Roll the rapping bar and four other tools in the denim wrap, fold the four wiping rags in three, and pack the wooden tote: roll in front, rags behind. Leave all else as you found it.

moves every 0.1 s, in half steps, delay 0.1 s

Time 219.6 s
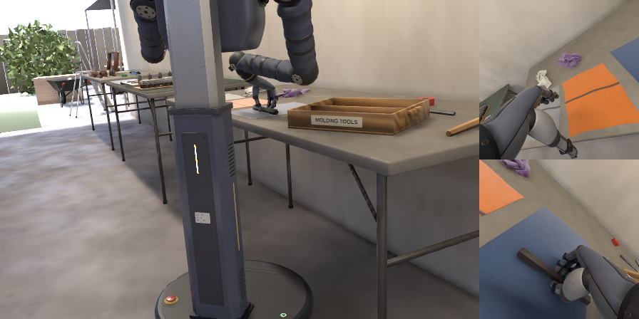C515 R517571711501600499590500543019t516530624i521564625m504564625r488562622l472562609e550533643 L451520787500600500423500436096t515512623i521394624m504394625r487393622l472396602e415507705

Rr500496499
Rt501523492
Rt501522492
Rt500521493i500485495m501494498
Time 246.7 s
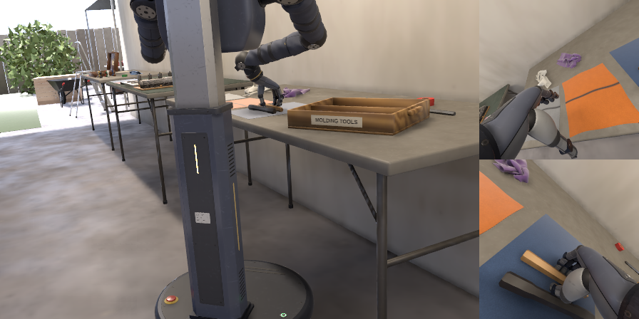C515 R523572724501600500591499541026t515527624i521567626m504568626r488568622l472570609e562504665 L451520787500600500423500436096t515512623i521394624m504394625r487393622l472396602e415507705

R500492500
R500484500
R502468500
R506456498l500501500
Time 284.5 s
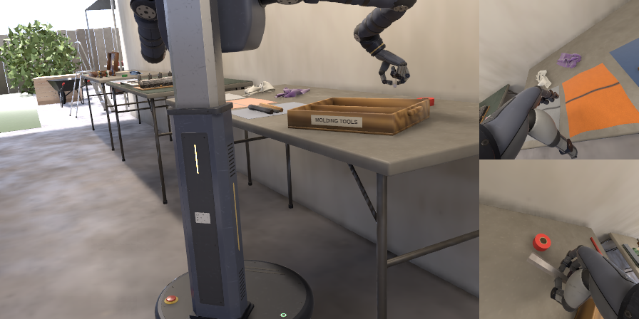C515 R632554672500600500595500470004t518533606i518559607m506545563r490542556l478542551e616480602 L451520787500600500423500436096t515512623i521394624m504394625r487393622l472396602e415507705

R433500565502480500500
R435500565502480500500e488510555
R434500563500480500500e486508555
R434500563500480500500e482510557
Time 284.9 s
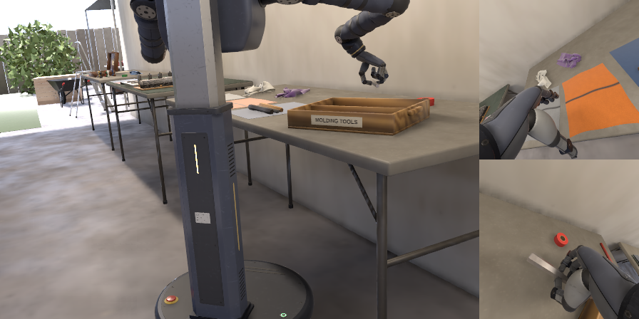C515 R618555686500600500599500485004t518533606i518559607m506545563r490542556l478542551e614484613 L451520787500600500423500436096t515512623i521394624m504394625r487393622l472396602e415507705

R432500563500480500500e480512556
R430500559500480500500e476514558
R428502555500480500500e476512554
R425502548502482500500e474510552
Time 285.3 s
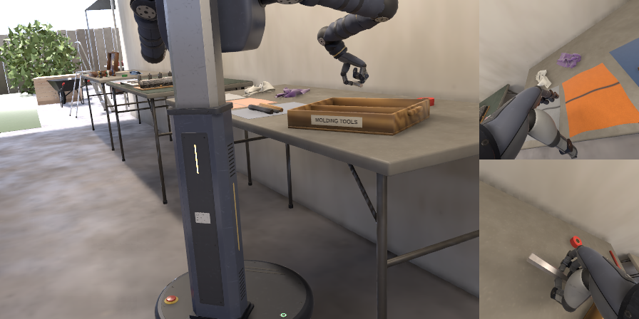C515 R603555699500600500600500499004t518533606i518559607m506545563r490542556l478542551e610486626 L451520787500600500423500436096t515512623i521394624m504394625r487393622l472396602e415507705

R421500542502484500500t501505497i501495499r500501500
R416500534502486502500
R414500526500486502500
R412500524500486500500e467510547
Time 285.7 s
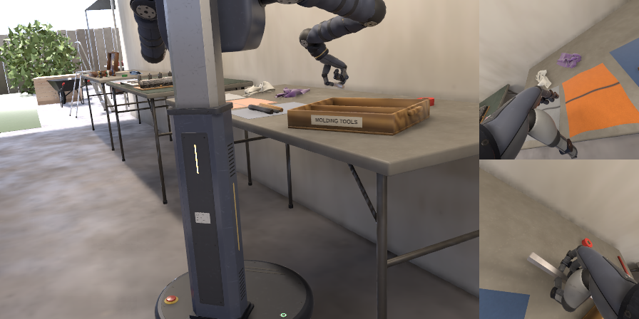C515 R586555707500600501599500511004t518533606i518560609m506545563r490543556l478542551e604489636 L451520787500600500423500436096t515512623i521394624m504394625r487393622l472396602e415507705

R412500526500488500500e462508551
R412500528502488500500e459508549
R410498529502488500500
R410500527500486500500
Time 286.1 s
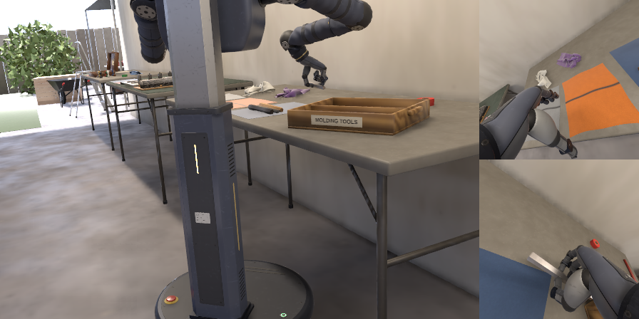C515 R567555713500600501598500520004t518533606i518560609m506545563r490543556l478542551e596491646 L451520787500600500423500436096t515512623i521394624m504394625r487393622l472396602e415507705

R408502525500486502500
R410502525500486502500i501494497
R410504525502488500500e443506544
R413506522502488500500
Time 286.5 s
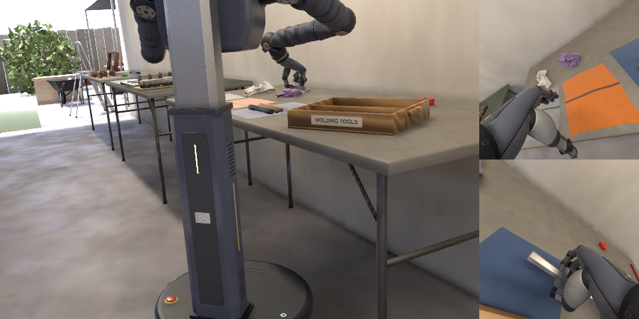C515 R548556719499600501595501530004t518533606i518560609m506545563r490543556l478542551e585495656 L451520787500600500423500436096t515512623i521394624m504394625r487393622l472396602e415507705

R417506518500488500500
R423510514500492500500
R428514507502494500500
R436520501e451512518
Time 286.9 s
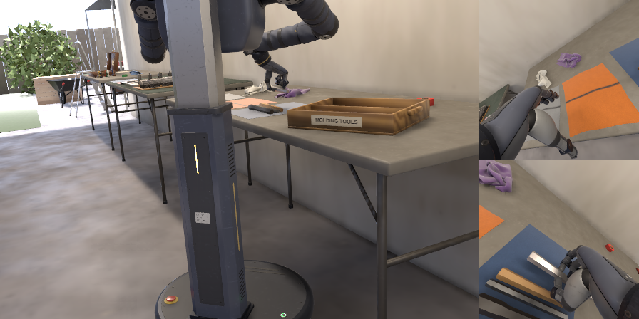C515 R530558723499600501593500537004t518533606i518560608m506545563r490543556l478542551e572497664 L451520787500600500423500436096t515512623i521394624m504394625r487393622l472396602e415507705

R442522496500498502500
R451526494t499504498
R461528491
R475524494
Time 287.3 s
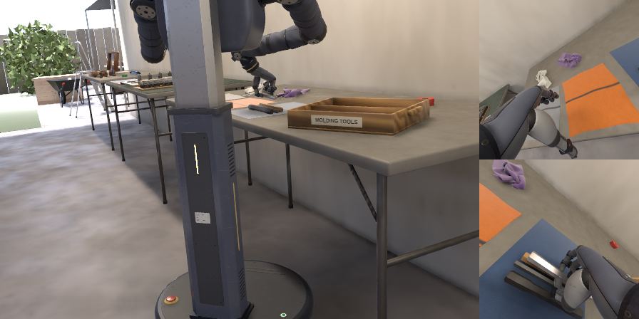C515 R519563722499600501592501538004t518533606i518560608m506545563r490543556l478542551e562500667 L451520787500600500423500436096t515512623i521394624m504394625r487393622l472396602e415507705

R486518497
R492514497
R496508498
hold
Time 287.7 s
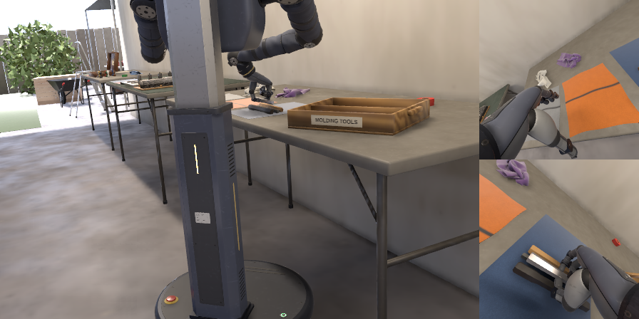C515 R516567721499600501592501538004t517533606i518560608m506545563r490543556l478542551e559503667 L451520787500600500423500436096t515512623i521394624m504394625r487393622l472396602e415507705

R500500500
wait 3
R500504498
R500508498
R500508500500500498500
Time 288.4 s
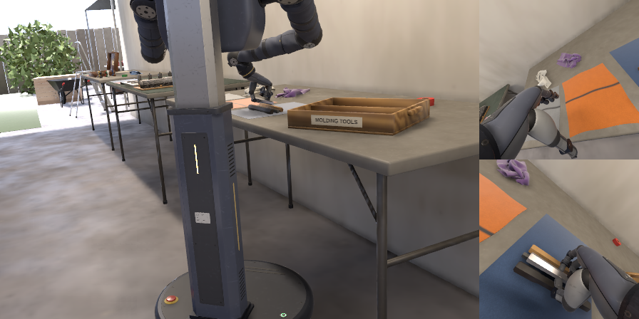C515 R516568721499600502592501538004t517533606i518560608m506545563r490543556l478542551e558503666 L451520787500600500423500436096t515512623i521394624m504394625r487393622l472396602e415507705

R500508500
R498508498
R500508498
R500508500
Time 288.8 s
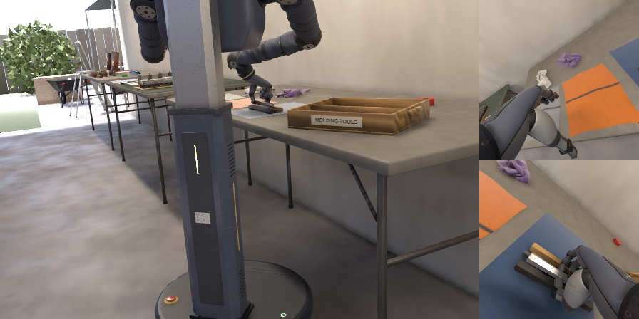C515 R515570721499600501592500538004t517533606i518560608m506545563r490543556l478542551e557504666 L451520787500600500423500436096t515512623i521394624m504394625r487393622l472396602e415507705

R502508500
R500506500
R500500500
R500498500
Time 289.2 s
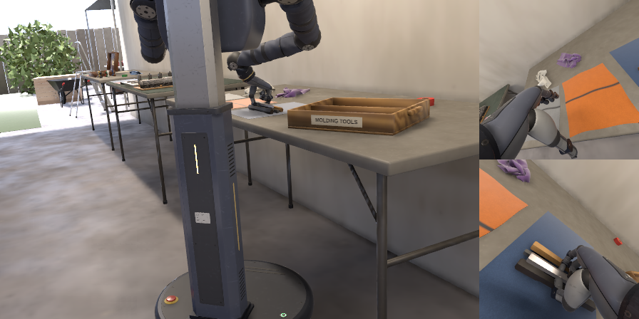C515 R515571721500600501592500538004t517533606i518560608m506545563r490543556l478542551e557505666 L451520787500600500423500436096t515512623i521394624m504394625r487393622l472396602e415507705

Rt501503498i501493496
hold
hold
hold
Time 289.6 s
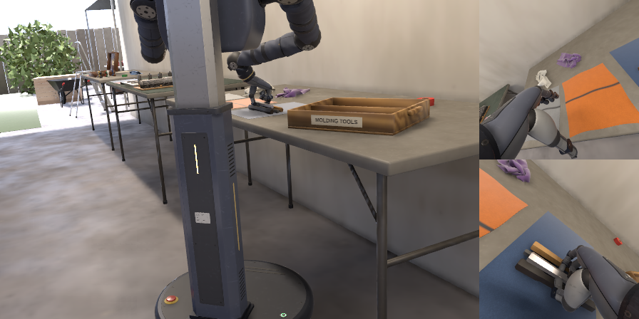C515 R515571721499600501592500538004t518533606i518559608m506545563r490543556l478542551e557505666 L451520787500600500423500436096t515512623i521394624m504394625r487393622l472396602e415507705

R500498500
R500496500t500502499i501495498
Rt500501499i500498499
Rt500499500i500501500
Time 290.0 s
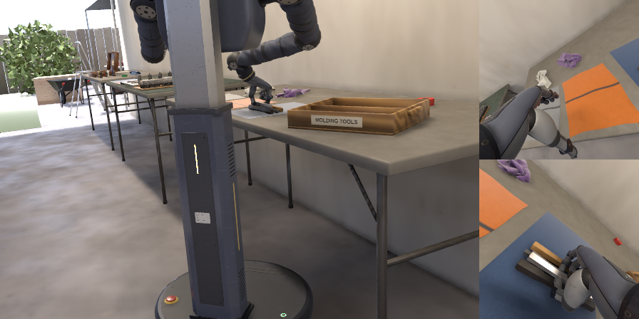C515 R515571721499600501592500538004t518533606i518559608m506545563r490543556l478542551e557505666 L451520787500600500423500436096t515512623i521394624m504394625r487393622l472396602e415507705

R500498500t500498501i500502500
Rt500496500i500503499
Rt500496499i500503499
Ri499504500m500499505r500500503l500500502
